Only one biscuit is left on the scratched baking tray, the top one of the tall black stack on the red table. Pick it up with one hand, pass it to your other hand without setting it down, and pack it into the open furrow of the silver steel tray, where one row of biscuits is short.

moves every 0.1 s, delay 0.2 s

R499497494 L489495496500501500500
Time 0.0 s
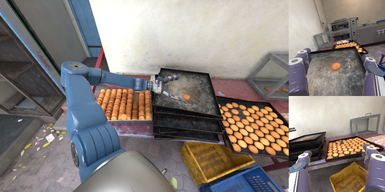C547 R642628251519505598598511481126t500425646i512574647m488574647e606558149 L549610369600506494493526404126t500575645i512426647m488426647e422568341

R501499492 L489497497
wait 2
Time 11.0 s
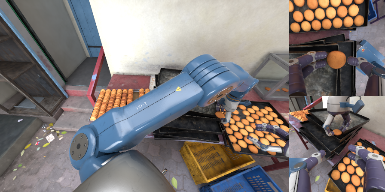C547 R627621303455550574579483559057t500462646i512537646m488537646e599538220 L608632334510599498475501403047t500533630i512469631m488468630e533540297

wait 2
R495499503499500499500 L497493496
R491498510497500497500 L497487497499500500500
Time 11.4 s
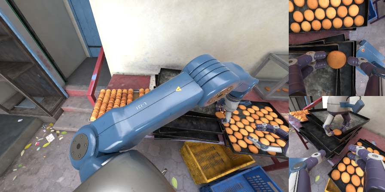C547 R627621303455550574579483559057t500462646i512537646m488537646e599538220 L608632334510599498475501403048t500533630i512468631m488468630e533540297

R485497520494500496500 L494484500495498499500
R479497528492500495500 L490484504491495497500
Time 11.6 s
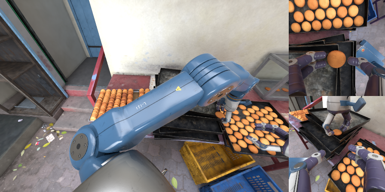C547 R626621305456552573579483560057t500462646i512537646m488537646e597538222 L607630334510599498475501403048t500533630i512468631m488468630e532539297

R475497534490500494500 L486487510485492495500
R473497536490499493500 L482490515479489494500
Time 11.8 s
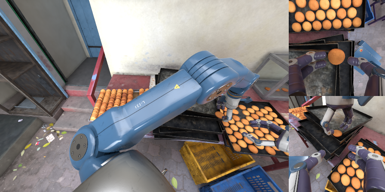C547 R622621311457558570578484561057t500462646i512537646m488537646e593536227 L606627335512599493479495402048t500533630i512468631m488468630e530537299

R474497535490499494500 L479492517476487494500
R477497531491500495500 L477493517474486494500
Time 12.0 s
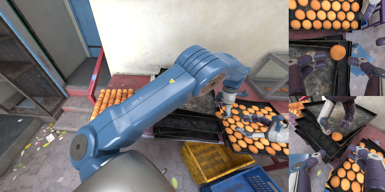C547 R617621318460565564577485563057t500462646i512537646m488537646e587535234 L604624338517596479486482403048t500533630i512468631m488468630e527537306

R482497521494500496500 L476493516473486494500
R488498512497500497500 L476494516473485494500
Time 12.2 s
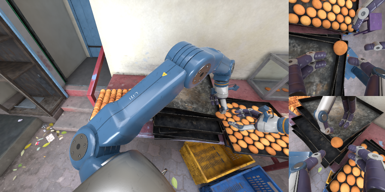C547 R613621325463572559576487564057t500462646i512537646m488537646e581535239 L600622342525590464495464407048t500533630i512468631m488468630e522538314

R493498505 L476494516474485494500
R495498501500500500500 L476495515474485494500
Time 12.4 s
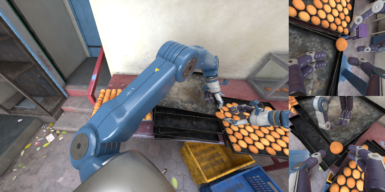C547 R611620329464574557576487564057t500462646i512537646m488537646e578536242 L596620346533580451502447415048t500533630i512468631m488468630e517540322

R497498499500500500500 L477494515474485494500
L477494515474486494500
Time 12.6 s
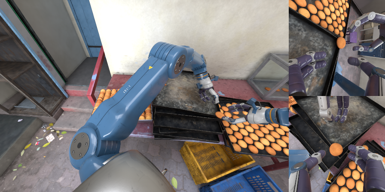C547 R610620329465574557576487564057t500462646i512537646m488537646e578536242 L592619350543568441508432428048t500533630i512468631m488468630e512543329

R497499498 L477493516474485493500
L478493515475486494500
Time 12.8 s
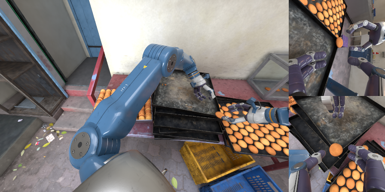C547 R610620330465575556576487564057t500462646i512537646m488537646e578536242 L588617354552554434512419443048t500533630i512468631m488468630e507547335

L480494513477487495500
L484495511482489495500
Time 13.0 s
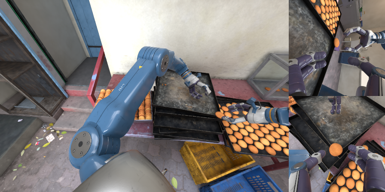C547 R610620330465575556576487564057t500462646i512537646m488537646e578536242 L583615359563535431513408464048t500533630i512468631m488468630e502550339

L489496507488493497500
L493497503493496498500
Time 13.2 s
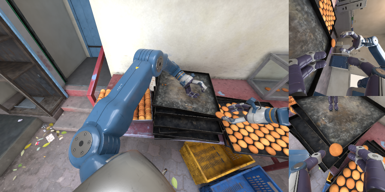C547 R610620330465575556576487564057t500462646i512537646m488537646e578536242 L581614361569525432512404476048t500533630i512468631m488468630e499553341

L496498500497497499500
L496498499499498500500
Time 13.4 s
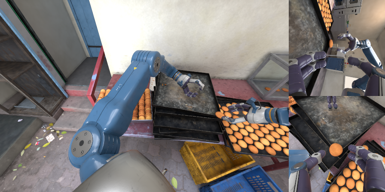C547 R610620330465575556576487564057t500462646i512537646m488537646e578536242 L580614362570522432511403480048t500533630i512468631m488468630e498554342

L497498499
hold
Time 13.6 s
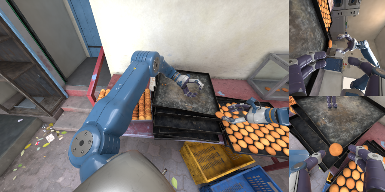C547 R610620330465575556576487564057t500462646i512537646m488537646e578536242 L580614362571521433511402481048t500533630i512468631m488468630e497554343

hold
hold
Lm500500501
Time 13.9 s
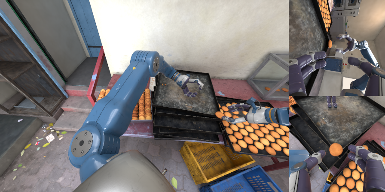C547 R610620330465575556576487564057t500462646i512537646m488537646e578536242 L580614362571521433511402481048t500533630i512468631m488468630e497554343

Lt500505506i500495506m500495506
Lt500515513i500482514m500482514
Lt500528516i500468515m500468515
Lt500534510i500466509m500466509
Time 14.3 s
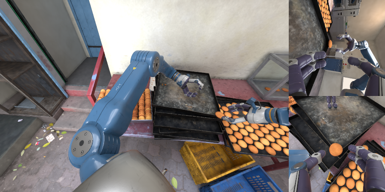C547 R610620330465575557576487564057t500462646i512537646m488537646e578536242 L580614362571521433511402481061t500539636i512461638m488461638e498554343

hold
Lt500513499i500490500m500490500
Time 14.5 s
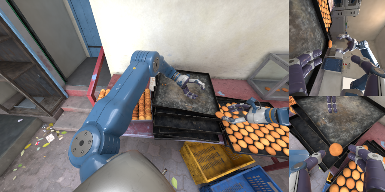C547 R610620330465575556576487564057t500462646i512537646m488537646e578536242 L580614362571521433511402481096t500555646i512442646m488442646e498554343

hold
Lt500502499i500499500
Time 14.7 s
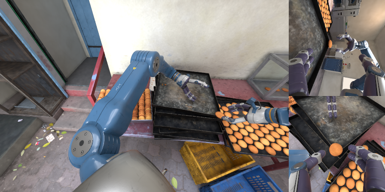C547 R610620330465575556576487564057t500462646i512537646m488537646e578536242 L580614362571521433511402481126t500573646i512427647m488427647e497554343

R496499499 Lt500496500i500506500m500506500
R494502501500501500500 Lt500488500i500512500m500512500
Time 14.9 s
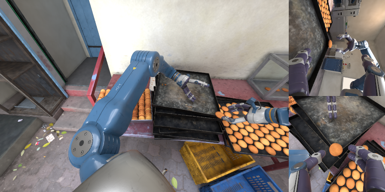C547 R610620330465575556576487564057t500462646i512537646m488537646e578536242 L580614362571521433511402481126t500574646i512426647m488426647e498554343

R491506505500503500500 Lm500511500
R488510509500505500500 Lt500491499i500510499m500510499
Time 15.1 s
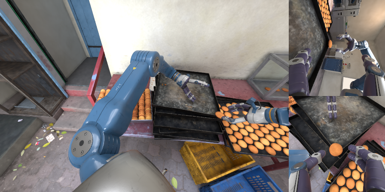C547 R610621330465575557576487563057t500462646i512537646m488537646e577536243 L580614362571521433511402481119t500569646i512433647m488433647e497554343

R486513510500506500500 Lt500494499i500510499m500510499
R489512506501504500500 Lt500494500i500511500m500511500
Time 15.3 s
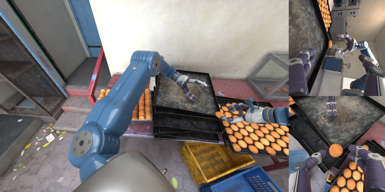C547 R608623332467575558578488561057t500462646i512537646m488537646e576537245 L580614362571521433511402481106t500562646i512439647m488439647e497554343

R493510502501502500500 Lt500494500i500512500m500512500
R496508499 Lt500493500i500512500m500512500
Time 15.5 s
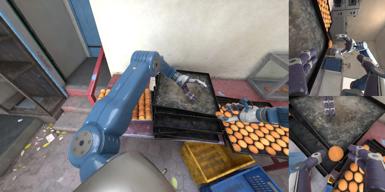C547 R607626334469575558580488558057t500462646i512537646m488537646e574538246 L580614362571521433511402481098t500559646i512444647m488445646e498554343

R497507498 Lt500492500i500512500m500512500
Lt500492500i500512500m500512500
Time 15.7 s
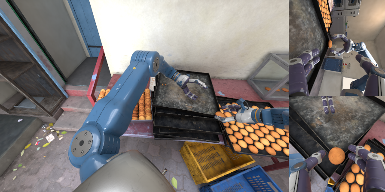C547 R606628335470575559581487557057t500462646i512537646m488537646e574539247 L580614362571521433511402481087t500556646i512452647m488452647e498554343

R496500498 Lt500492500i500512500m500512500
Lt500491500i500512500m500512500
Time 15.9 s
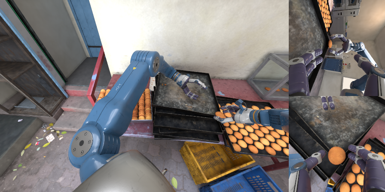C547 R606630335470575559581487557057t500462646i512537646m488537646e575540247 L580614362571521433511402481075t500551646i512459647m488459647e497554343

Rt500510500i500490500m500490500 Lt500491500i500512500m500512500
Rt500504500i500497500m500497500 Lt500489500i500510500m500510500
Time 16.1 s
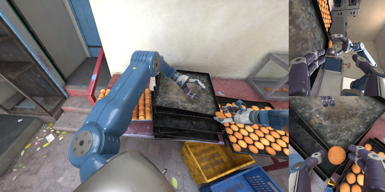C547 R606630334470575559581487557057t500462646i512537646m488537646e575540247 L580614362571521433511402481063t500546646i512466647m488466647e497554343

Rt500504500i500496500m500496500 Lt500488500i500505500m500505500
Rt500505500i500495500m500495500 Lt500488500i500504500m500503500
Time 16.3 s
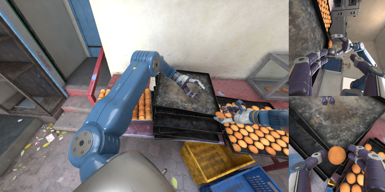C547 R606630335470575559581487557047t500468646i512532647m488532647e575540247 L580614362571521433511402481047t500538646i512474647m488475647e497554343

Ri500495500m500495500 Li500501500m500501500
Rt500501500i500499500m500499500 Lt500497499i500504499m500504499
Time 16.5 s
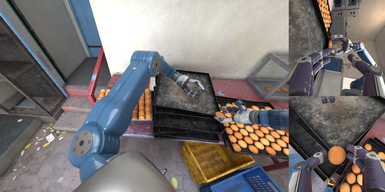C547 R606630334470575559581487557045t500468646i512531647m488531647e575540247 L580614362571521433511402481037t500531646i512477647m488477647e497554343

Rt500503499i500499500m500497499 Lt500495500i500501500m500501500
Rt500505498i500498499m500495499 Lt500496499i500502499m500502499
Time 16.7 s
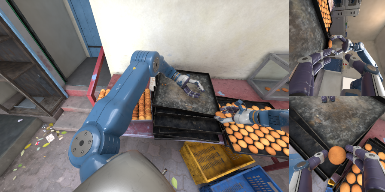C547 R606630334470575559581487557043t500469646i512528647m488531647e575540247 L580614362571521433511402481033t500527646i512477647m488477647e497554343

Lt500497500i500499500m500499500
Rt500506499i500497500m500494499
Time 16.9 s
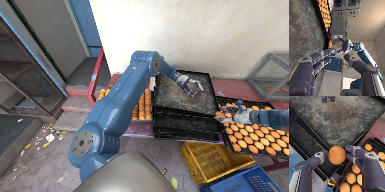C547 R606630334470575559581487557043t500470646i512528647m488531647e575540247 L580614362571521433511402481030t500525646i512479646m488479646e497554343

Rt500505499i500498500m500493499
hold
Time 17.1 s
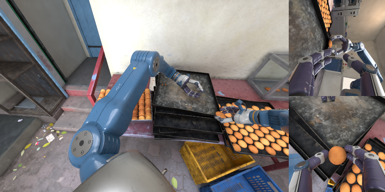C547 R606630334470575559581487557040t500471645i512526646m488531647e575540247 L580614362571521433511402481028t500524645i512478646m488478646e497554343

hold
R496496498
R496492498
R496490498 L500500496
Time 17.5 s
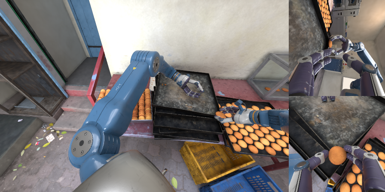C547 R606630334470575559581487557040t500471645i512525646m488531647e575539247 L580614362571521433511402481028t500524645i512478646m488478646e497554343

R496489498 L503501492
R494487501503499502500 L508502488
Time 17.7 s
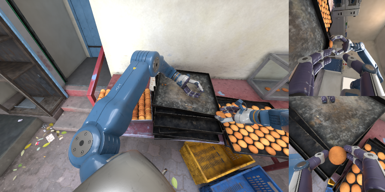C547 R606628334470575559581487557040t500471645i512525646m488531647e574538246 L580614362571521433511402481028t500524645i512478646m488478646e498554342

R490485506506499503500 L511503484
R486484511510499505500 L512503483
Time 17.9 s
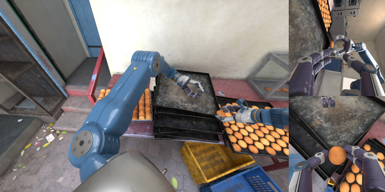C547 R606625335469574560581487557040t500471645i512525646m488531647e574537246 L582615360571521433511402481028t500524645i512478646m488478646e499554342

R483484513512499506500 L512503484
R486488510510499505500 L509502488
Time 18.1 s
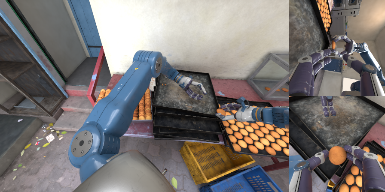C547 R604622338467569565581486557040t500471645i512525646m488531647e573537246 L585616356571521433511402481028t500524645i512478646m488478646e501553340

R490492506506499503500 L505502491
R493495503504499502500
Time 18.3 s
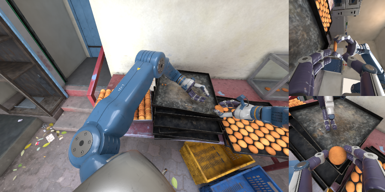C547 R601619341464563569581485556040t500471645i512525646m488531647e573537247 L588616354571521433511402481028t500524645i512478646m488478646e503553339

L499499497
R496498499 L498499498
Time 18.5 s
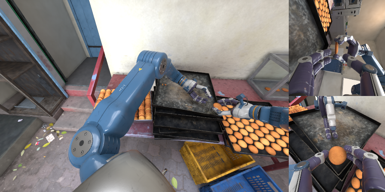C547 R600619342463561570581484556040t500471645i512525646m488531647e573538247 L589617353571521433511402481028t500524645i512478646m488478646e504553339

R496498498
hold
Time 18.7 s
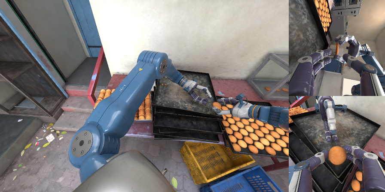C547 R600618342463560571581484556040t500471645i512525646m488531647e573538247 L589617352571521433511402481028t500524645i512478646m488478646e504553339

hold
hold
L503499495t500498500i500501500m500501500
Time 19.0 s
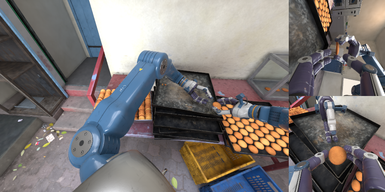C547 R600618342463560571581484556040t500471645i512525646m488531647e573538247 L589617352571521433511402481028t500524645i512478646m488478646e504553339

L508500491499499501500t500495499i500503500m500503500
L512502487t500499500i500501500m500501500
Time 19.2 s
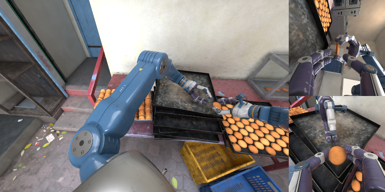C547 R600618342463560571581484556040t500471645i512525646m488531647e573538247 L591617351571521433511402481027t500522645i512479646m488478646e505553338

L513503486500500501500t500496499i500503500m500503500
L511502487t500499500i500501500m500501500
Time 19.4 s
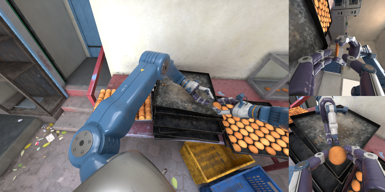C547 R600618342463560571581484556040t500471645i512525646m488531647e573538247 L594618349571521433512402482024t500521645i512480646m488480646e507553337

L507501490t500501500i500500501m500500501
L503501493t500502501
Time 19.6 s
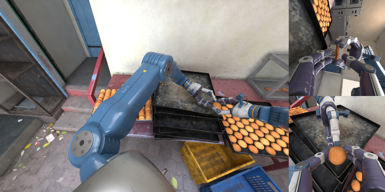C547 R600618342463560571581484556040t500471645i512525646m488531647e573538247 L596618347571522433513402482021t500519645i512481646m488481646e509554336

Li500499500
hold
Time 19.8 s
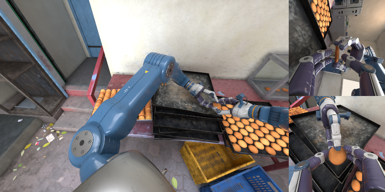C547 R600618342463560571581484556040t500471645i512525646m488531647e573538247 L597619346571522433513402482023t500521645i512480647m488480647e510554335

L497498499t500495500i500506500m500506500
Li500505500
Lt500495500i500505500m500506500
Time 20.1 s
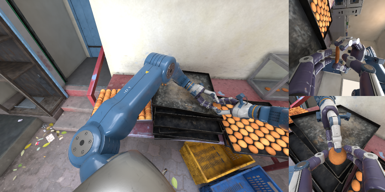C547 R600618342463560571581484556040t500471645i512525646m488531647e573538247 L597619346571522433513402482024t500521646i512480647m488480647e510554335

Lt500495500i500506500m500506500
Lt500495500m500506499
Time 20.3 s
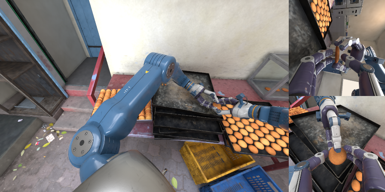C547 R600618342463560571581484556040t500471645i512525646m488531647e573538247 L597619346571522433513402482015t500517645i512485647m488485647e510554335

Lt500495500i500505500m500506499
Lt500500499i500506500m500501500
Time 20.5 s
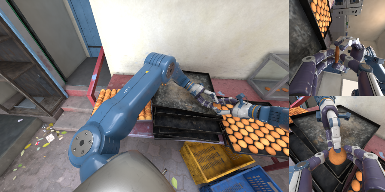C547 R600618342463560571581484556040t500471645i512525646m488531647e573538247 L597619346571522433513402482010t500515646i512487647m488488647e510554335

R496498498 Lt500496499i500503499m500503499
Lt500493497i500504498m500506498
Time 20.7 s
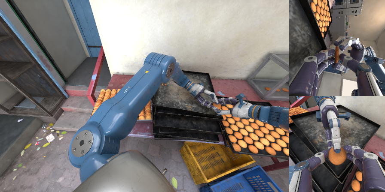C547 R600618342463560571581484556040t500471645i512525646m488531647e573538247 L597619346571522433513402482008t500514646i512488647m488489647e510554335

Lt500489496i500505497m500508497
Li500506497
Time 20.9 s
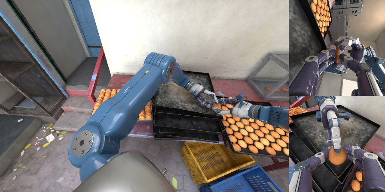C547 R600618342463560571581484556040t500471645i512525646m488531647e573538247 L597619346571522433513402482008t500514646i512489647m488489647e510554335

Li500507497m500508497
hold
